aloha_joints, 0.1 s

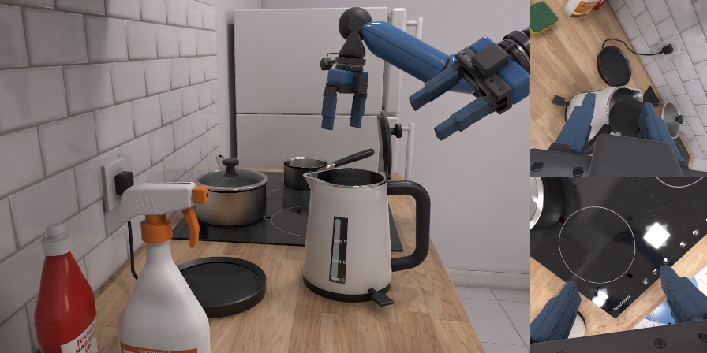R joints 0 45 73 1 -113 -141, 680 -216 228, 9 1 -100, -63 -77 -7, 94. L joints -7 6 136 -11 -88 52, 558 202 307, 81 9 -58, 48 -67 57, 54. Torso joints 819. Camera 692 904 401, 15 -95 -26, -99 -15 -1
[-0.115, 0.100, 2.373, -0.186, -1.528, 0.909, 0.57, 0.004, 0.778, 1.281, 0.009, -1.964, -2.452, 1.00, 0.819]

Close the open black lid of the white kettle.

[-0.177, 0.037, 2.396, -0.210, -1.463, 0.660, 0.57, 0.004, 0.777, 1.281, 0.009, -1.964, -2.452, 1.00, 0.819]
